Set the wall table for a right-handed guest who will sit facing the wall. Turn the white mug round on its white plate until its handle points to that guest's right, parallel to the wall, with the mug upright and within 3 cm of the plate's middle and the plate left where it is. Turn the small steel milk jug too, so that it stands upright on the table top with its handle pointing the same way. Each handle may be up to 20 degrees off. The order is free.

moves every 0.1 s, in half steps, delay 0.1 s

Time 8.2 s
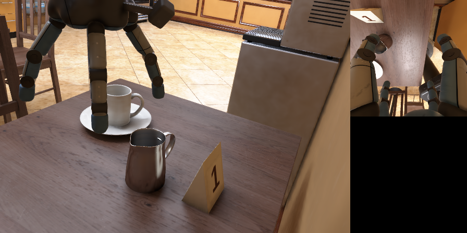C528 R478541337500600500404500472150t500414647i586500647m500586647r414500647e397472294

hold
R507510512500502500500
R517526528500506500500
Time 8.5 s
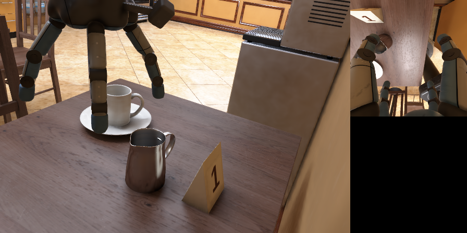C528 R478541337500600500404500472150t500414647i586500647m500586647r414500647e397472294

R532548556500510500500
R545566579500514500500
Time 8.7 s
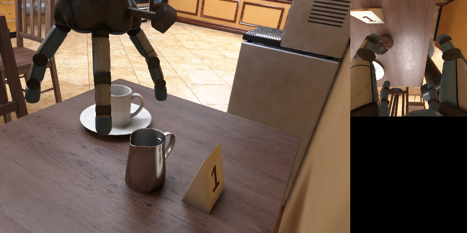C528 R479543340500600500403500474150t500414647i586500647m500586647r414500647e398472295

R554580595500518500500
R559586601500520500500
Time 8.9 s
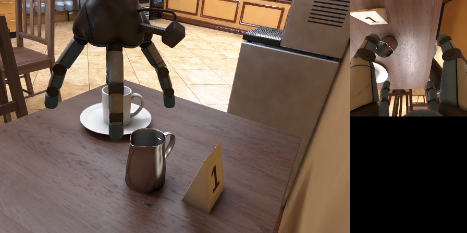C528 R483549347500600500402500478150t500414647i586500647m500586647r414500647e404474297

R554584598500520500500
R550578590501518498500
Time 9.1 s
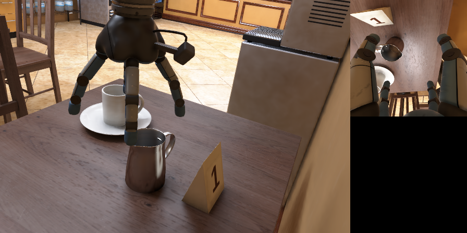C528 R488556355499600500401499484150t500414647i586500647m500586647r414500647e413477301

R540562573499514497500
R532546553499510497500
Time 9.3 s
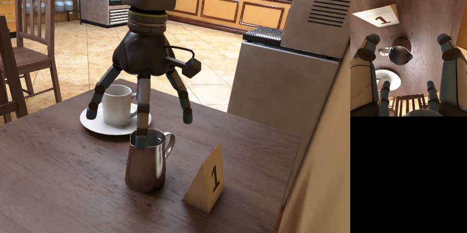C528 R492563363499600500401499489150t500414647i586500647m500586647r414500647e420482306

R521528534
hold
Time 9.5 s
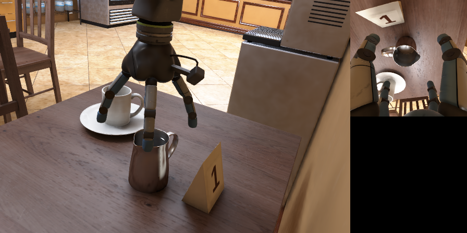C528 R495566367500600500400500492150t500414647i586500647m500586647r414500647e425485310

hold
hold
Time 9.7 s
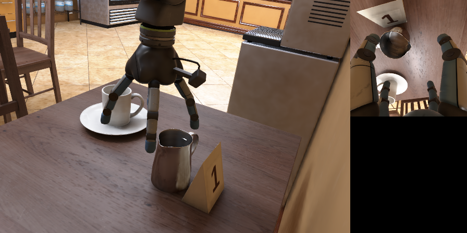C528 R495568368500600500400500493150t500414647i586500647m500586647r414500647e427486311

hold
R517500500500496500500t500503500i497500500m500497500r503500500
R538504502502490501500t500509500i491500500m500491500r509500500
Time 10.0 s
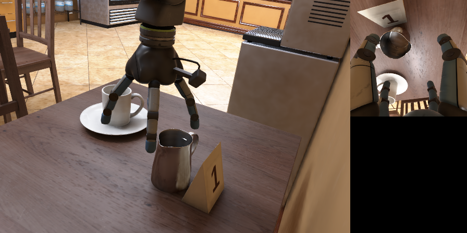C528 R496568368500600500400500492150t500414647i586500647m500586647r414500647e427486311

R561510503502482501500t500512500i488500500m500488500r512500500
R569520501502478501500t500510500i489500500m500489500r511500500
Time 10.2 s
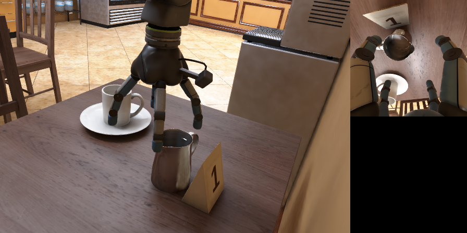C528 R500568368500600500401500488138t500423647i577500647m500577647r423500647e430490312

R557542502500482500500t500507500i490500500m500489500r510500500e538546526
R536564500498488499500t500505500i489500500m500489500r511500500
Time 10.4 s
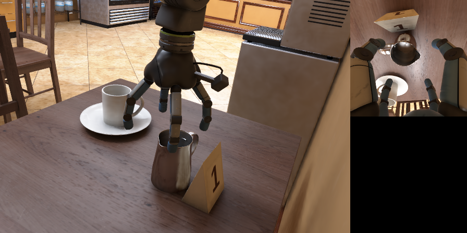C528 R505569369499600501402499483129t500427647i572500647m500572647r428500647e432492314

R516570501t500505500i489500500m500489500r511500500
R507564500t500506500i496500500m500496500r504500500
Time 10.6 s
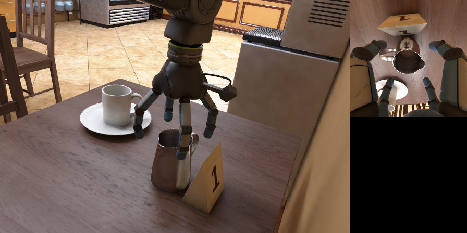C528 R508575369499600500402499480118t500431647i565500647m500565647r435500647e435496316

R502548501501500498500t500507500i496500500m500496500r504500500
R499538502t500506500i501500500m500501500r499500500
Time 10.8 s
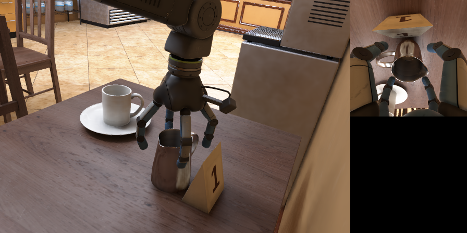C528 R508580369500600500402500479111t500434647i562500647m500562647r438500647e436498316

Rt500502500i490500499m500490499r510500499
R500510500t500499500i499500500m500499500r501500500
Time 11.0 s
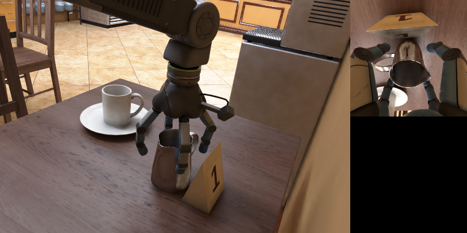C528 R508583369500600500402500479107t500438647i562500647m500561647r438500647e437500315

Rt500501500i499500500m500499500r501500500
Rt500510499i489500499m500489499r511500499
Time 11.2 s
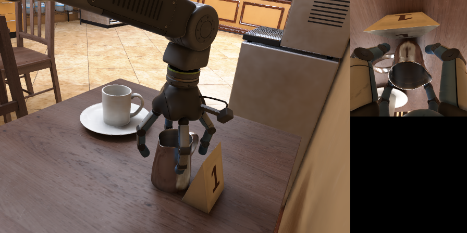C528 R508584369500600500402500479104t500437647i558500647m500558647r442500647e437500315

Rt500502500i501500500m500501500r499500500
Rt500501500
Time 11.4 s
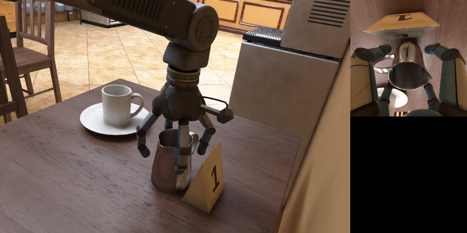C528 R508584369500600500402500479094t500443647i553500646m500553646r447500646e437500315

Rt500501500i497500500m500497500r503500500
Rt500509500i488500500m500488500r512500500
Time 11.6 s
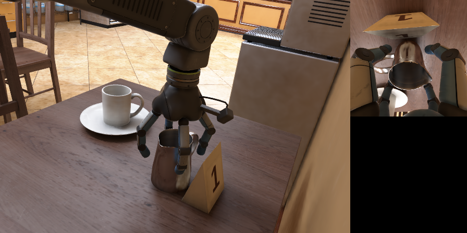C528 R508584369500600500402500479099t500442647i557500647m500557647r443500647e437500315

Rt500511500i488500500m500488500r512500500
Rt500512500i488500500m500488500r512500500
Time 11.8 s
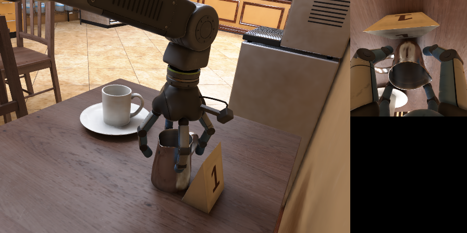C528 R508584369500600500402500479086t500447647i549500647m500549647r451500647e437500315

Rt500512500i489500500m500489500r511500500
Rt500511500i495500500m500495500r505500500
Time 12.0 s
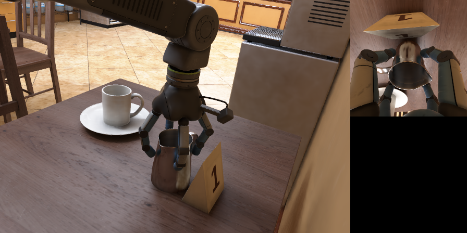C528 R508584369500600500402500479073t500454647i544500647m500544647r456500647e437500315

Rt500504499i492500498m500492498r508500498
Rt500512496i480500494m500479494r521500494
Rt500520493i468500488m500468488r532500488
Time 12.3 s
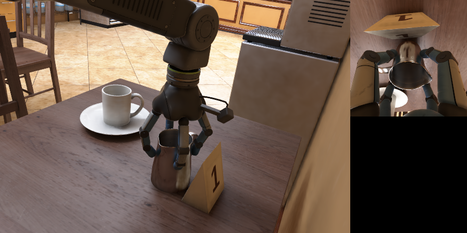C528 R508584369500600500402500479071t500456647i543500647m500543647r457500647e437500315

Rt500522492i467500487m500467487r533500487
R500496500
R500488500t500521493
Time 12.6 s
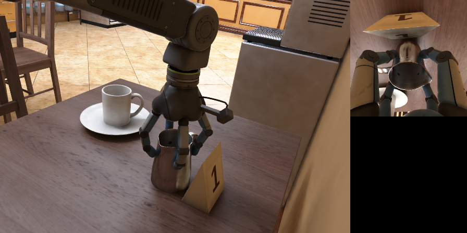C528 R508584369500600500402500479069t500457646i542500646m500542646r458500646e437500315

R499482502500488500500
R496478502500468500500r532500488
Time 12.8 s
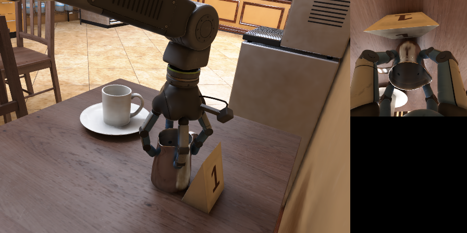C528 R508583369500600500402500479069t500457646i542500646m500542646r458500646e437500315

R492480504500436500500e497498493
R489484505500404500500e498504489
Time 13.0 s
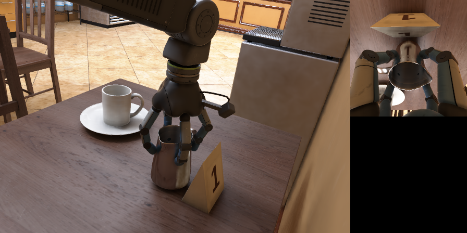C528 R508581369500600500406500465069t500457646i542500646m500542646r458500646e437500314

R485490507500382500500e500510486
R485496507500372500500e501516484
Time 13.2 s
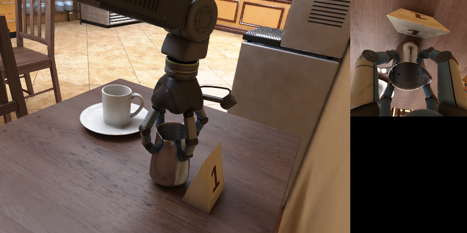C528 R507580370500600500417500444069t500457646i542500646m500542646r458500646e436500314

R484498509500368500500e504518483
R487498508500366500500e503518485
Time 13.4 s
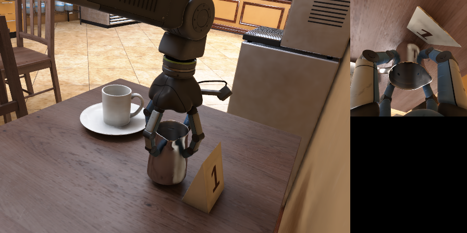C528 R506580370500600500444500417069t500457646i542500646m500542646r458500646e437501313

R487498508500366500500e503520485
R487500508502366501500e505520486
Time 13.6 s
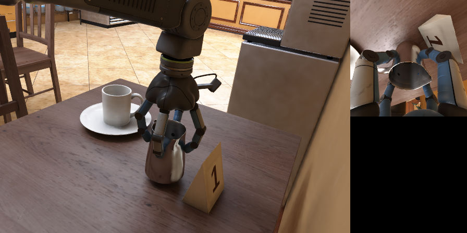C528 R504580371500600500489500401069t500457646i542500646m500542646r458500646e437503311

R485500507500366500500
R488500507500366500500
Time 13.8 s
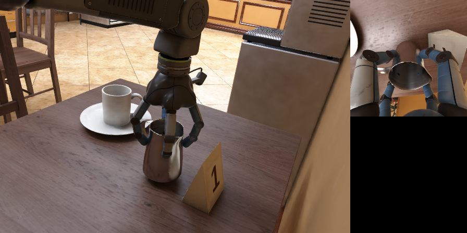C528 R503580372499600500518500402069t500457646i542500646m500542646r458500646e437504310

R488498507500366500500
R488498507499366502500
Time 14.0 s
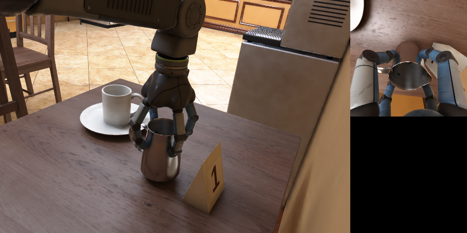C528 R502580372500600500562500421069t500457646i542500646m500542646r458500646e438507308

R488498507500368500500e504518491
R488498507500368500500e503516492
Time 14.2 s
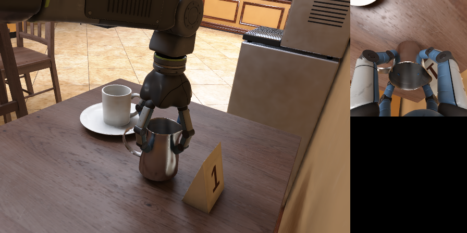C528 R501580373499600500582500442069t500457646i542500646m500542646r458500646e438508308

R491498506502372501500e499498497
R491500506502382501500e497492501
